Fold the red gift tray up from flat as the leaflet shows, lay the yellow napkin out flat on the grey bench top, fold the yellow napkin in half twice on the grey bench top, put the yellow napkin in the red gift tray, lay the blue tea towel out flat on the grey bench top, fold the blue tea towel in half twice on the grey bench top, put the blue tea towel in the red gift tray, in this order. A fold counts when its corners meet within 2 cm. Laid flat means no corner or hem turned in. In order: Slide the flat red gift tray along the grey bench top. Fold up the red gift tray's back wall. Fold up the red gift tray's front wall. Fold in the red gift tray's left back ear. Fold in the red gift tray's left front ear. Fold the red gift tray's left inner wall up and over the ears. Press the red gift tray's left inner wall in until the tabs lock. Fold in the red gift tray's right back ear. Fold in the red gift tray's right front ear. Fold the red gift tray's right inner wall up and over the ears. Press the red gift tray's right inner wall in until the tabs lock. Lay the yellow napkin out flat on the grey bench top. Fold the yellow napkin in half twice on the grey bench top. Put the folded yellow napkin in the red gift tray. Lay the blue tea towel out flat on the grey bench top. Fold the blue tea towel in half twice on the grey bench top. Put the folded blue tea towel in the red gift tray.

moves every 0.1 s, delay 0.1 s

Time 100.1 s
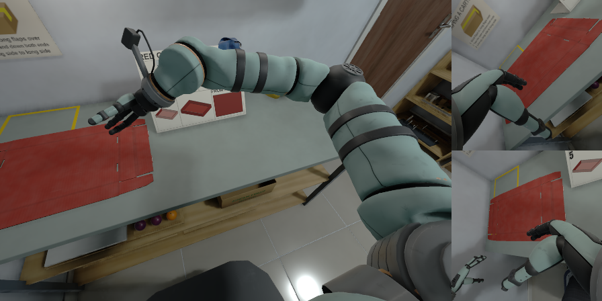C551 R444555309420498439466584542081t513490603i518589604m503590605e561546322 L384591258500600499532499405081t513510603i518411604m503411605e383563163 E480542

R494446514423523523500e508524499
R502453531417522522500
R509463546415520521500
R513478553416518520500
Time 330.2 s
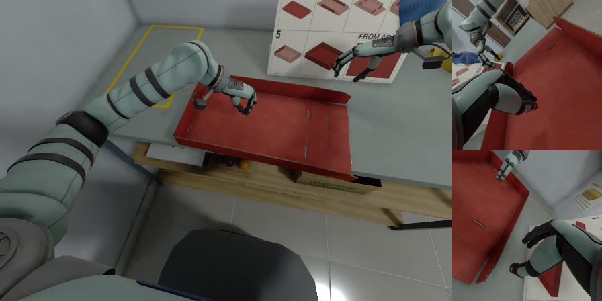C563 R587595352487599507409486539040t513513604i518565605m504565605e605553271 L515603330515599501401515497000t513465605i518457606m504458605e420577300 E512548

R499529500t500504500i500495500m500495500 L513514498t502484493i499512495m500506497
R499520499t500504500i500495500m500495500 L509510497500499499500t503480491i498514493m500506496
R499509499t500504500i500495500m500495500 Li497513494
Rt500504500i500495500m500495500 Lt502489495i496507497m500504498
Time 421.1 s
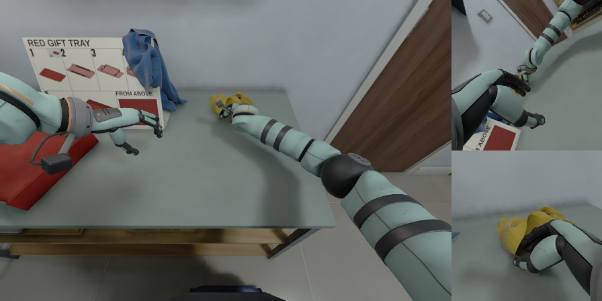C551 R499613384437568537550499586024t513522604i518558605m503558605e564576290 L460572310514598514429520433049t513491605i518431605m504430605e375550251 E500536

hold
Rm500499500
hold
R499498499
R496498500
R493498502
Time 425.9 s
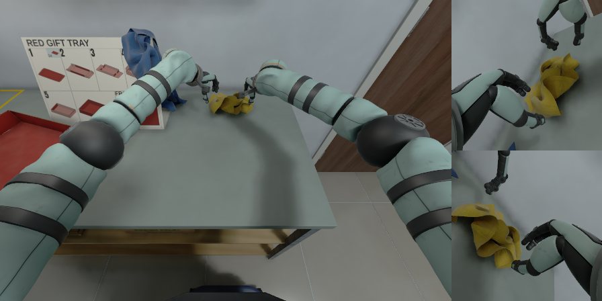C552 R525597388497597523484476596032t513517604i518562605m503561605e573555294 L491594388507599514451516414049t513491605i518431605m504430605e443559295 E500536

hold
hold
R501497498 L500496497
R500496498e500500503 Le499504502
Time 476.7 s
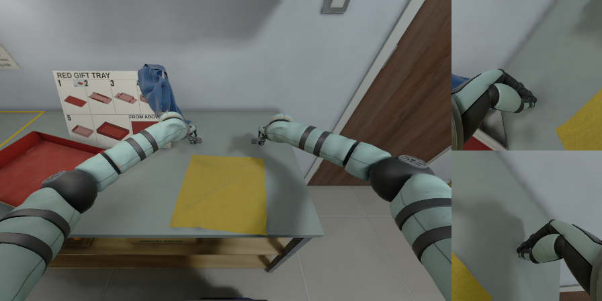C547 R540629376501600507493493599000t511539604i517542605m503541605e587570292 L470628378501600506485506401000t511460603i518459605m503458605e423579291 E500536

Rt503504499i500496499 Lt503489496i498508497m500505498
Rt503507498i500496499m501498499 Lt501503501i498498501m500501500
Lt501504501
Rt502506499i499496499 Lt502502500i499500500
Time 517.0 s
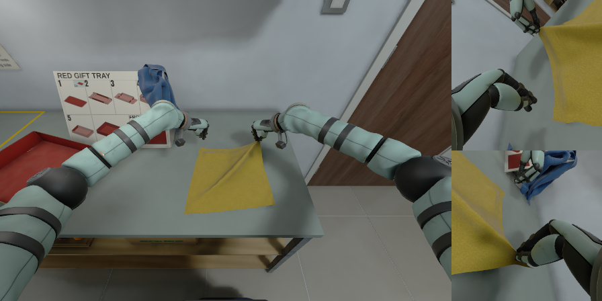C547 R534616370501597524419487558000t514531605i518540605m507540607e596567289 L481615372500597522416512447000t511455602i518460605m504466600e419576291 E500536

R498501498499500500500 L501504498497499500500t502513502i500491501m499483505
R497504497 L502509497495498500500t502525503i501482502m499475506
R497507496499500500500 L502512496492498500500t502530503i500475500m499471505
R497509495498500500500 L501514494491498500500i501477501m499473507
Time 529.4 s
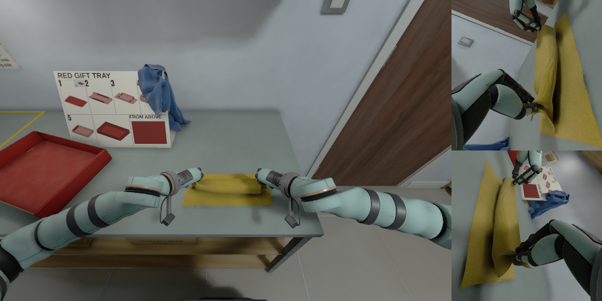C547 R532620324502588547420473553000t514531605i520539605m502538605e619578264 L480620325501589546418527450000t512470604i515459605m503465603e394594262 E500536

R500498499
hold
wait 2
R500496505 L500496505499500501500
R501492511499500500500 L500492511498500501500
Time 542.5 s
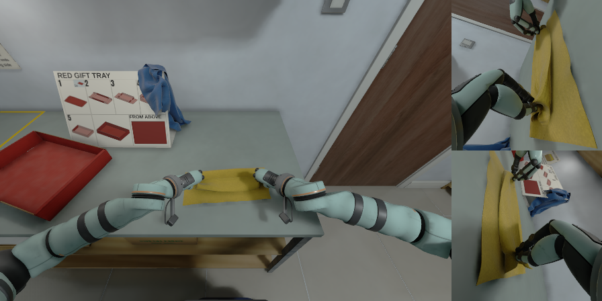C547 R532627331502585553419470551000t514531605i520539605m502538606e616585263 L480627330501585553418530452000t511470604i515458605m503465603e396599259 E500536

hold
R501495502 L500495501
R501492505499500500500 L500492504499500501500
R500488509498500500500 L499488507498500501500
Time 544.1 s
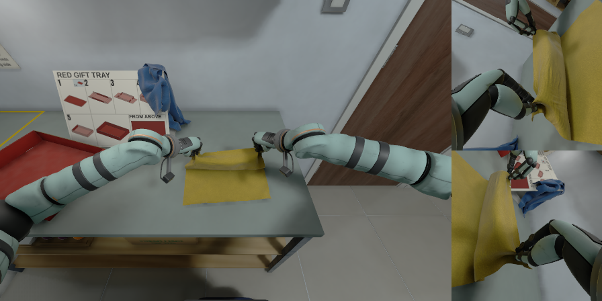C547 R531607349502592540419477555000t514531605i520539605m502538606e611563279 L479609346500592539418522448000t511470604i515458605m503465603e397581276 E500536

R500504514499500500500 L501505513
R501506511 L501506509
R501506507 L500505505
R500504502 L499503501
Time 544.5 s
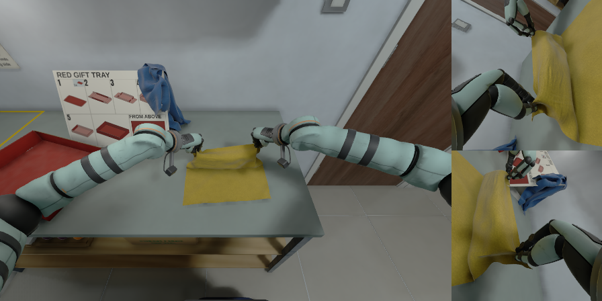C547 R531610355501592538419478555000t514531605i520539605m502538606e608563282 L479612351500593538418522447000t512470604i515458605m503465603e400581278 E500536

hold
hold
hold
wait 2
R500501496 L500501496
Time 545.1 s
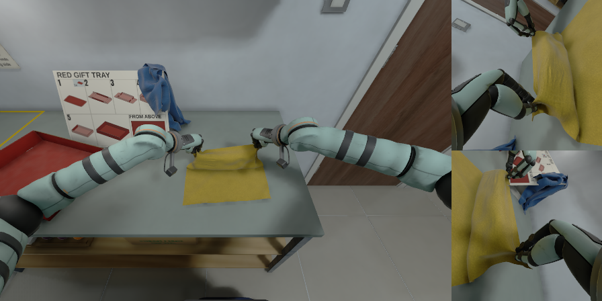C547 R531610355501592539419478555000t514531605i520539605m502538606e607563282 L479612351500593538418522447000t512470604i515458605m503465603e400581278 E500536

R500504492501501500500 L500504493501500500500
R501507488503500500500 L500506490503500500500
R501510486504500500500 L501508488504500500500
R501510485504500500500 L501509487504500500500
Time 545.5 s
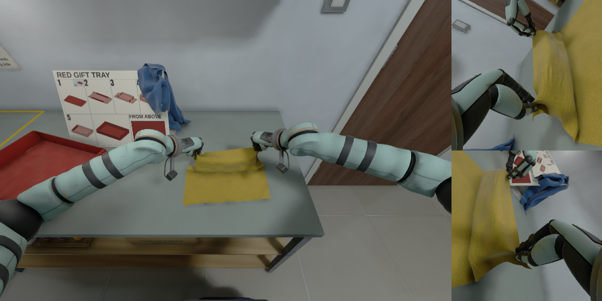C547 R531613352502591541420477555000t514531605i520539605m502538606e609568279 L479615348500591541418523448000t512470604i515458605m503465603e399585275 E500536

R502511485504500500500 L501509487504500500500
R502511486504500500500 L500509487504500501500
R501511486504500500500 L499509487504500501500
R501510485504500500500 L500509487504500500500
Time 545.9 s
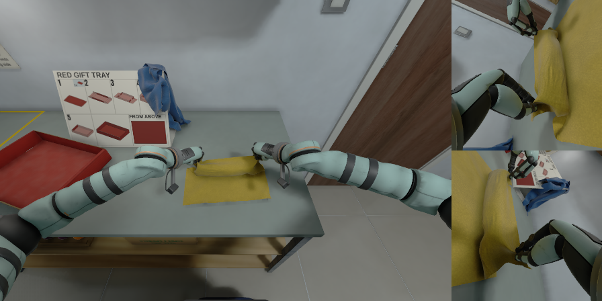C547 R532619346501588547420473553000t514531605i520539605m502538606e612575274 L479620343500589546418526449000t511470604i515458605m503465603e398591270 E500536

R500510484505500500500 L500508487505500500500
R500509484505500500500 L500508486505500500500
R501509484505501500500 L500507485505500500500
R501508484505501500500 L500506485505500500500
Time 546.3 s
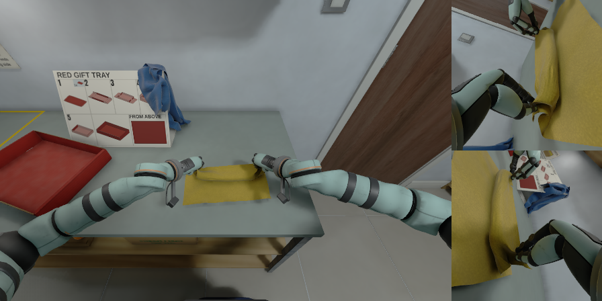C547 R532623340501585553420470551000t514531605i520539605m502538606e614583268 L479624338500585552418530451000t511470604i515458605m503465603e397597263 E500536

R500507483505500500500 L500506484505500500500
R500506483504500500500 L499505484504500500500
R500505483503500500500 L499504485
R500502486 L499502488502500500500
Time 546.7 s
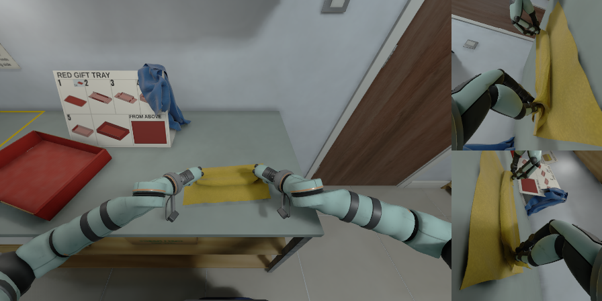C547 R532627333502581558420466549000t514531605i520539605m502538606e615589261 L479627331500582558418533453000t511470604i515458605m503465603e397602256 E500536

R500501490501500500500 L499501491
R500500495
R500499498 L500499498
L500499499
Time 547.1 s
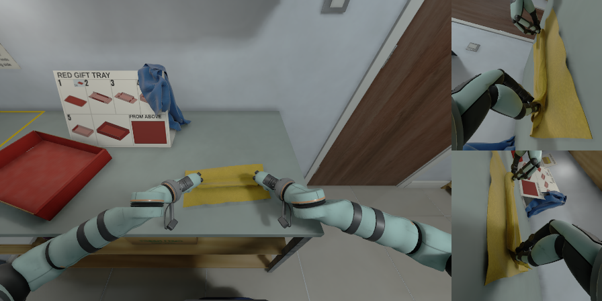C547 R532627330501580559420466549000t514531605i520539605m502538606e615591259 L479627329500581559418534454000t511470604i515458605m503465603e396603254 E500536

hold
Ri496490495
R500497499t500511495i497497498m501501498 L499498499t502492497i502505498m500496501
R500497498499500499500t499495499i498511502m500515501 L499497498499501501500t501505500i502491501m499483503
R500496497498500499500t499485499i498523501m500524500 L500496498497501501500t501515501i502481501m499477502
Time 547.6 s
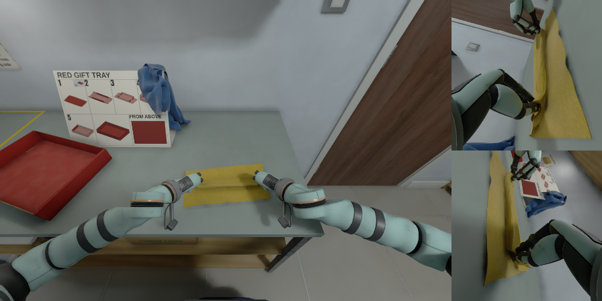C547 R532627330502581559420466549000t513531605i519540605m502540605e615591259 L479627329500581559418534454000t512469604i516457605m503463604e396603254 E500536

R500496497497500499500t500482500i499521501m501519500 L500495498497500500500t501517501i501478500m500476501
R500496498497500500500i499517499m501514499 L500495498497500500500i501484499
R500497498498500500500t500493500i500508499 L500496498t500506500m501491500
Rt500498500i500503499 L500497498499500500500t500502500
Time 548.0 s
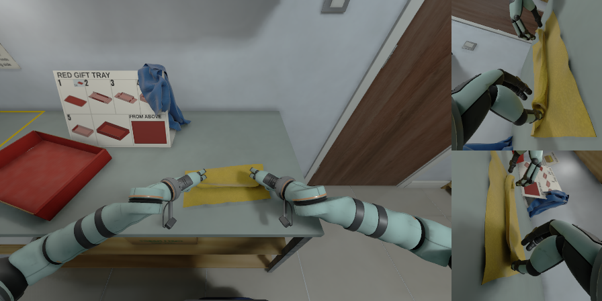C547 R532626329502583556419469550036t512515605i517563605m503562605e616588261 L479626328500584555417531453036t513485605i518436605m503437605e395601256 E500536

R500498499
hold
hold
R502495501498500500500 L497494501498500500500
R505490503495500500500 L495488504495500500500
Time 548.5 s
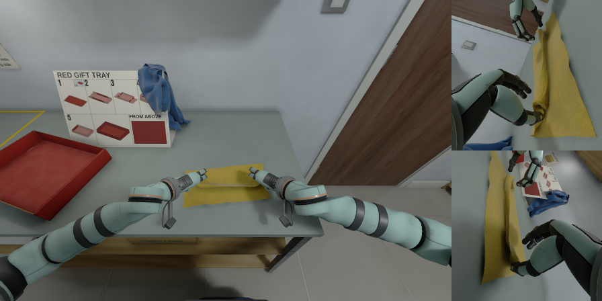C547 R532626329503584555419469550038t512514605i518564605m503564605e616587262 L479626328500584554417530453038t513486605i518435605m503436606e395600257 E500536

R506486506493500500500 L494485507491500500500
R505485510491500500500 L494484510489500500500
R504485514488500500500 L496484512488500500500
R502485517487500500500e495465523 L498485514488500500500
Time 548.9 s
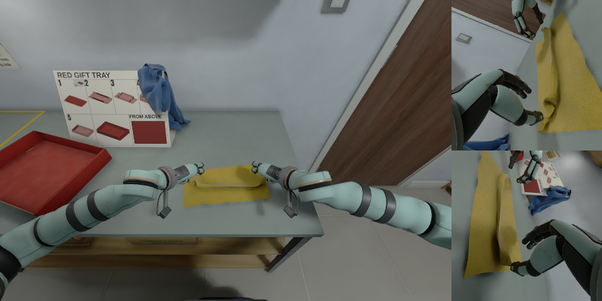C547 R534621332503590544419476554038t512514605i518564605m503564605e617576268 L476620331500591542417524449038t513486605i518435605m503436606e393590266 E500536

R501485519487500500500 L499487516488500500500
R501485519488500500500 L499488516488500500500
R501488515490500501500 L500490513491500500500
R500491510493500501500 L501492509494500500500
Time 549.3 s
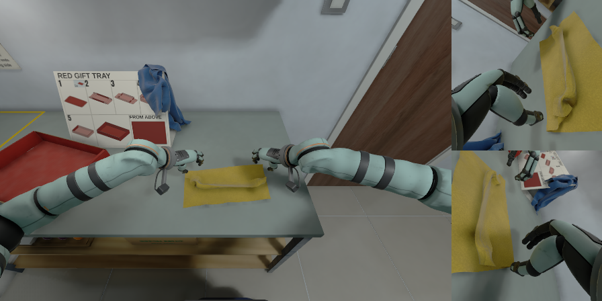C547 R535616340502596527419486557038t512514605i518564605m503564605e614564276 L476616338500597525417514445038t513486605i518435605m503436606e395581274 E500536

R500494504496500500500 L500495504
L500497500499500500500
hold
hold
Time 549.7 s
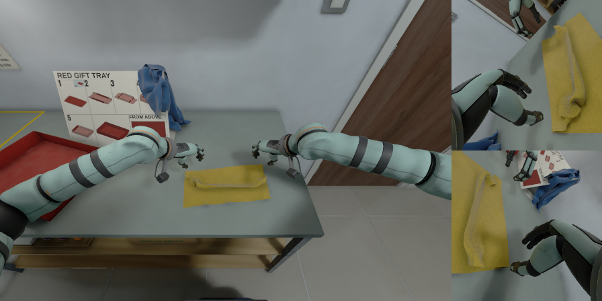C547 R535614342502598522419489558038t512514605i518564605m503564605e613562278 L476614339500598520417511445038t513486605i518435605m503436606e396579276 E500536

R500500497499504501500t500502500i500501500 L500499498500503500500t500497500i500502501m500503500
R500502496498508501500t500501500i500499500 L501500497499505501500t500496499i500501500m500502499
R501503494497512501500 L501502497497508501500t500490499i500505500m500503499
R502503493497515502500 L502503496496511501500t500498500i500502500m500501500
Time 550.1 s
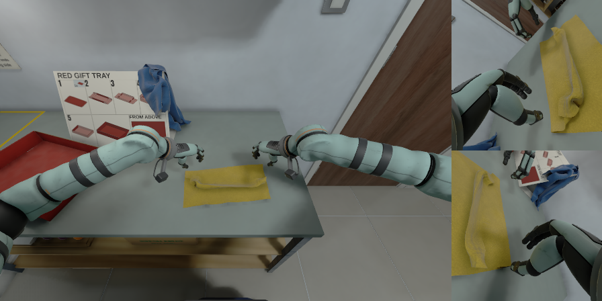C547 R535615341502598520423489563037t512515605i518564605m503564605e613563277 L476615339500598520415510448035t513484605i518436606m503437605e396579276 E500536

R502503494497517502500 L502503495496511501500t500494499i500505499m500502500
R502504494496518502500 L502502494496511501500t500503500i500499500m500500501
R501503493496517502500 L502502495496511501500i500499500
R502503493496517502500 L502502496496511501500m500499500
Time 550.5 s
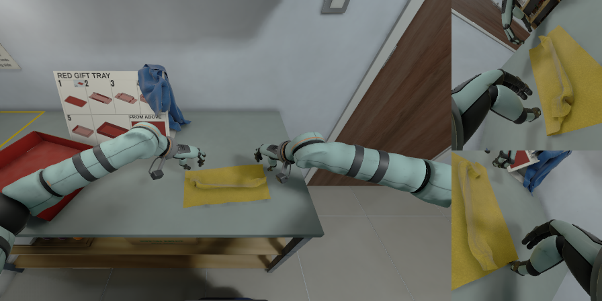C547 R536617339503599514442491581036t512515605i518563605m503564605e612566277 L477617337501599514408506462026t513479604i518440605m503439605e397578278 E500536

R502504492496517502500 L502503495496512501500
R501504492495517501500 L503503496497512501500
R501504493495517501500 L502503496497511502500
R500504494496517502500 L502503496496511502500
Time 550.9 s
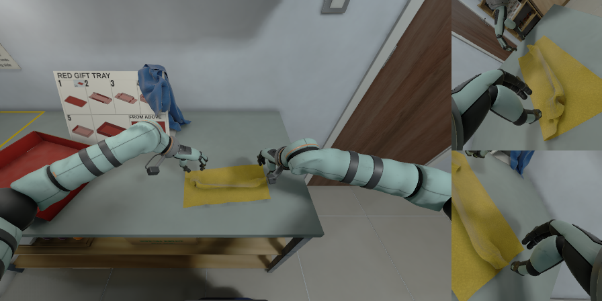C547 R537620335503600505468496595036t512515605i518563605m503564605e610570278 L478619335501600507402502481031t513482604i518438605m503438605e401577281 E500536

R500507494497514502500 L503503496496511501500
R501510495498510501500e495505503 L503505496496510501500
R501514496499505500500 L502512496497508501500
R500516497 L500518497
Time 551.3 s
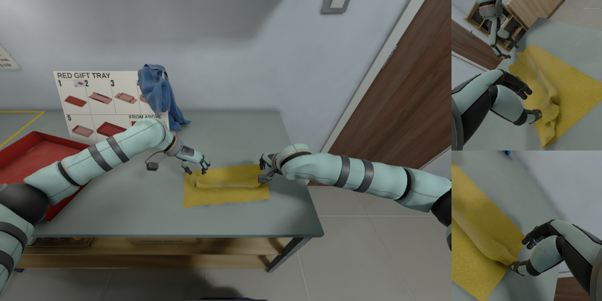C547 R537624333501600500487500599036t512515605i518563605m503564605e608572279 L479621333500600501400500497031t513482604i518438605m503438605e405578283 E500536

R500514497 L500518497500501500500
R500510497 L500515497
R500504498 L500508498
hold
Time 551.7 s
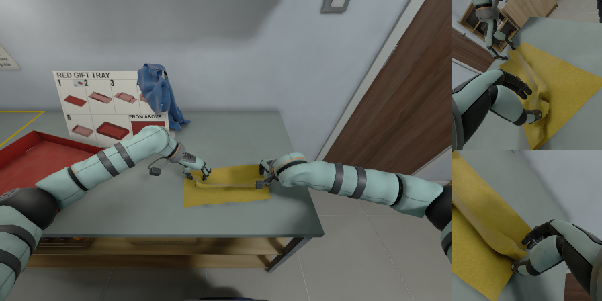C547 R537630332501600500487500599036t512515605i518563605m503564605e608575278 L479629332500600500400500499031t513482604i518438605m503438605e406582282 E500536

hold
R499498498t500503500i500498500m500498500 L500499499t500498500i500502500m500503500
R498498496t500505500i500496500m500495500 Lt500496500i500505500m500505500
R497497496t500505500 L500499499500500501500m500505500
R497497497499500500500t500505500i500496500m500495500 Lt500497500i500505500m500505500
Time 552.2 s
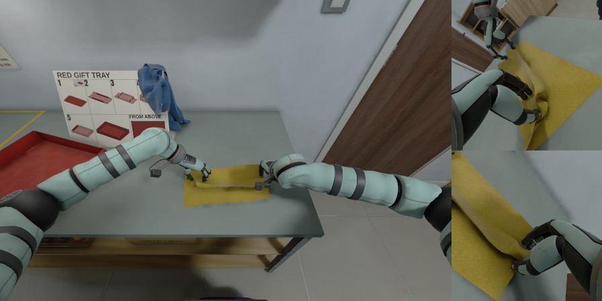C547 R536630331501600500487500599031t513518605i518561605m503561605e608575278 L479630332500600500400500499026t513480604i518441605m503441605e406582282 E500536

R498498498t500505500i500496500m500495500 Lt500497500i500505500m500505500
Rt500505500i500496500m500495500 Li500505500m500505500
Rt500505500i500496500m500495500 Lt500497500i500505500m500505500
Rt500504500i500496500m500495500 Lt500497500i500505500m500505500
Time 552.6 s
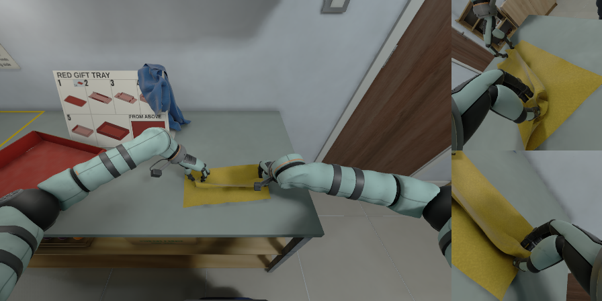C547 R536630331501600499487501599020t513523605i518556605m503555605e607575278 L479630332499600500400499499017t513477604i518447605m503447605e406582282 E500536

Rt500505500i500496500m500495500 Lt500497500i500505500m500505500
Rt500505500i500496500m500495500 Lt500497500i500505500m500505500
Rt500505500i500496500m500495500 Lt500497500i500505500m500505500
Rt500505500i500496500m500495500 Lt500496500i500506500m500505500
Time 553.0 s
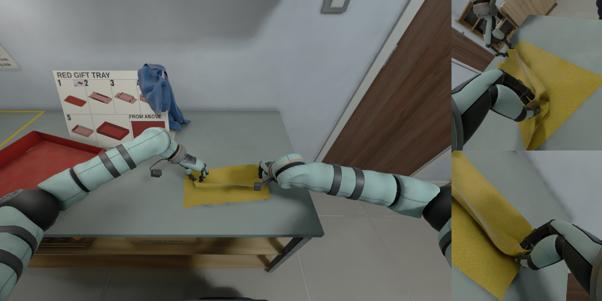C547 R536630331501600499487501599011t513528605i518552605m503550605e607575278 L479630332499600500400499499010t513474604i518452606m503452605e406582282 E500536

Rt500505500i500496500m500495500 Li500506500m500505500
Rt500505500i500496500m500495500 Lt499496500i500507498m500506499
Rt500506500i500496500m500495500 Lt499496500i500506498m500506499
Rt500506500i500495500m500495500 Lt500495500m500504500
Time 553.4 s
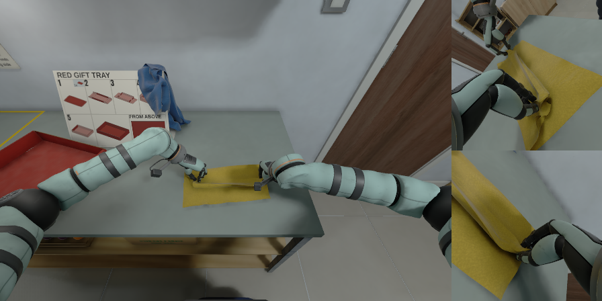C547 R536630331501600499487501599000t513534605i518547605m503543605e607575278 L479630332499600500400499499000t513471605i518460605m503459605e406582282 E500536

Rt500507499i500495500m500495500 Lt500497500m500501500
Ri500493499 Lt501490497i499506498m501504498
Ri500492498 Lt502482493i498510495m501507496
Rt501510497i499493498m501497498 Lt503477491i498513493m501508495
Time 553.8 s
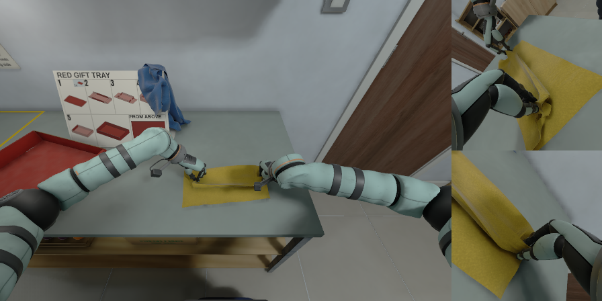C547 R536630331501600499487501599000t513535606i518546607m503539606e607575278 L479630332499600500400499499000t512471605i518461605m504460606e406582282 E500536

Rt501518494i498489496m501495497
Rt503525491i498485494m501493496 Lt503480492
Rt503527489i498484493
hold
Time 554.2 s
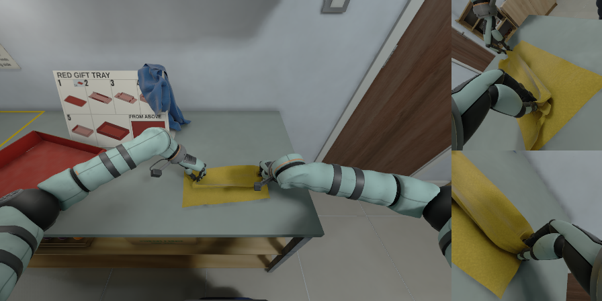C547 R536630331501600499487501599000t512536606i518546607m504536604e607575278 L479630332499600500400499499000t512468604i517461604m506460605e406582282 E500536

Rt503523490
hold
Ri492487494
Rt503518492m501495497
hold
R500497498501500500500 L499498498501500500500
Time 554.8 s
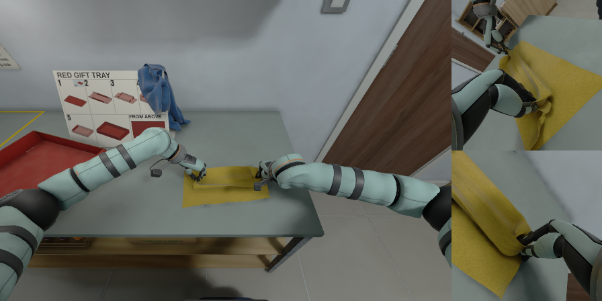C547 R536630331501600499487501599000t512543603i524543606m503536604e607575278 L479630332499600500400499499000t512468604i517461604m506460605e406582282 E500536

R500496496502500500500 L499495496502501500500
R501495494503500500500 L499491493504501500500
R501494492505500500500 L498490490507500500500
R500495490506500500500 L498491488509500499500
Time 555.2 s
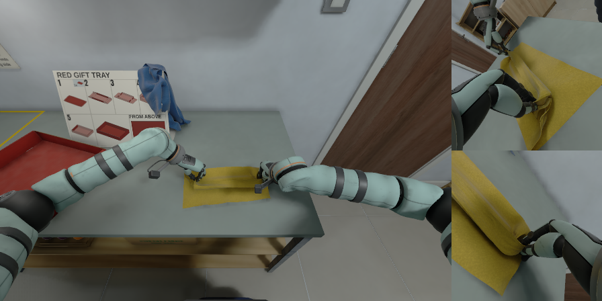C547 R536628329501600504487496599000t512544603i524543606m503536604e609576277 L478627330499600507400499500000t512468604i517461604m506460605e402581280 E500536

R500496490506500500500 L499494485510500499500
R500497491506500500500 L499497483511500500500
R500498491506500499500 L499499482511500500500
R500499492505500499500 L500499484510500500500
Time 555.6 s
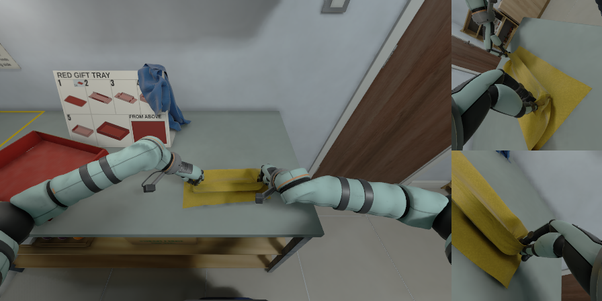C547 R536627326501599512487488598000t512544603i524544606m503536604e610577275 L478626325500598521400500500000t513468604i517461604m506460605e397582275 E500536

R500499493504500500500 L500499488507500500500
R501498495503500500500 L500499492504500500500
L500499496502500500500
hold
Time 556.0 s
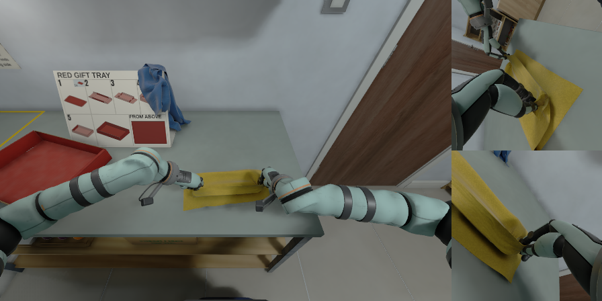C547 R536627324502598518487483598000t512544603i524544606m503536604e611580273 L478626321500595531400500499000t513468604i517461604m506460605e393584270 E500536

hold
R500495501501500500500 L500497500502500500500
R501491504502500500500 L500494501504500500500
R501487507503500500500 L500491502506500500500
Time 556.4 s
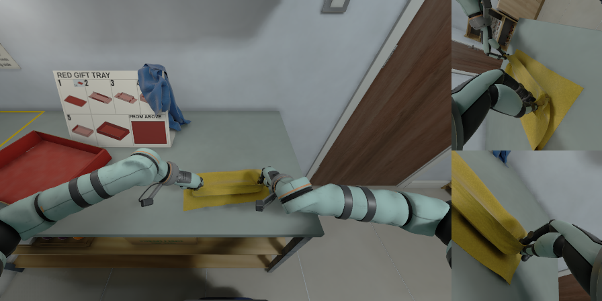C547 R536626325502598519487481597000t512544603i524544606m504536604e611579273 L478625322500594534400500499000t513468604i517461604m506460605e393584270 E500536

R500483509504500500500 L500490503507500500500
R500481510504500500500e500490505 L500490504508500500500
R500482511504499500500 L501489504508500500500
R500483511504499500500 L501489503508500500500
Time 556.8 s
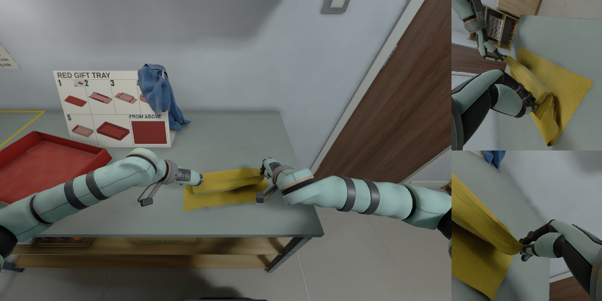C547 R536620330502597524487477596000t512544603i524544606m504536604e611576275 L478622324500590543400500499000t513468604i517461604m506460605e393585269 E500536

R500483511504500500500 L500490504508500500500
R500483511504500500500 L500489505508500500500
R499484513504500500500 L499488507507500500500
R498485514503500500500 L498487509507500500500
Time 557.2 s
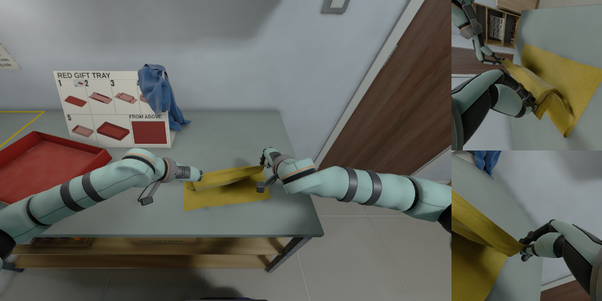C547 R536612336502595530487470595000t512545603i524544606m504536604e610573277 L478617327500584554400501500000t513468604i517461604m506461605e392585269 E500536

R497484513503500500500 L498485511507500500500
R498484513504500500500 L498484512507500500500
R499485513504500500500e496492506 L498484513507500500500
R498485513503500500500 L497485513506500500500
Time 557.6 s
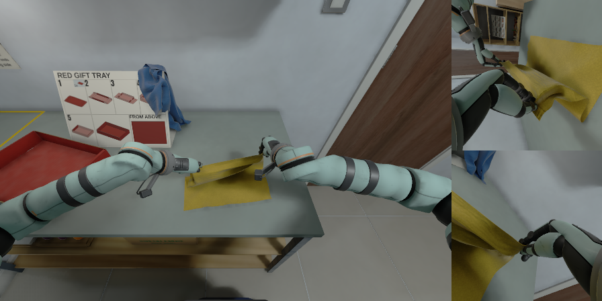C547 R535606343502594535487466593000t512545603i524544606m504536604e608570279 L477611333501578562400501500000t513468604i517461604m506461605e392583270 E500536

R498485514503500500500 L497486513506500500500
R498488516 L497489515505500500500
R498492516 L497492517
R498497516 L498496517
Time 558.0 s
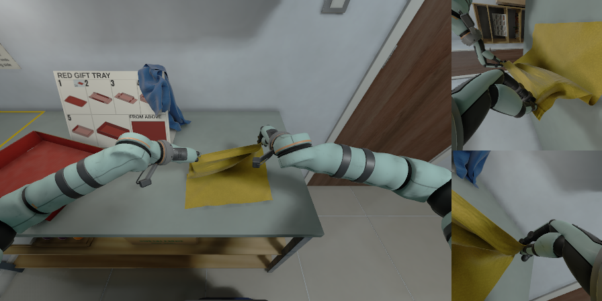C547 R534602350502593537487464592000t512545603i524544606m504536604e606568282 L476606341501574567400501500000t513468604i517461604m506461605e393581272 E500536

R498501515 L498500516
R498504511 L498503512
R499505506 L499503507
R500503502 L499502502
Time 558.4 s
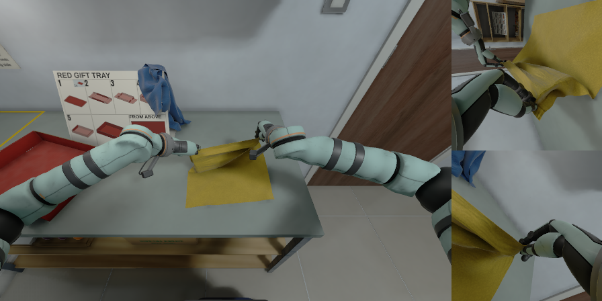C547 R533603356502593537487464592000t512545603i524544606m504536604e603569284 L475608346501574567400501500000t513468604i517461604m506461605e395581274 E500536

hold
hold
hold
hold
R501502500 L504499498502499500500
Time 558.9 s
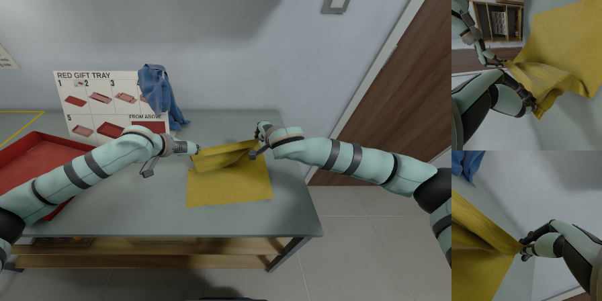C547 R533604356502593537487464592000t512545603i524544606m504536604e603569284 L475608347501574567400501500000t513468604i517461604m506461605e395581274 E500536

R503507500 L507500497503499500500
R505512499499500501500 L506502493503500500500
R505516499e501504497 L505505488503500500500
R505518498499500500500 L504506487
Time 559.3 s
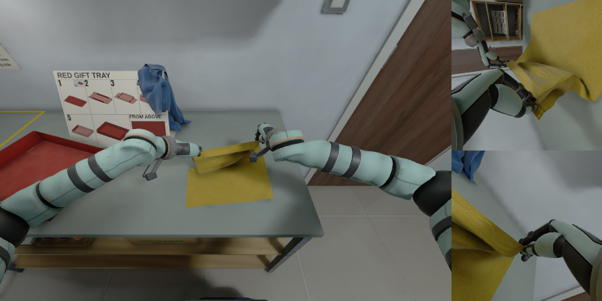C547 R534607356502593536487464592000t512545603i524543606m504536604e603571283 L477609345500572570400501499000t513468604i517461604m506461605e396583273 E500536

R505517496498500500500 L503506487502500500500
R504516492498500500500 L502508486
R504514488498500500500 L502509485502500500500
R503513485 L502509485
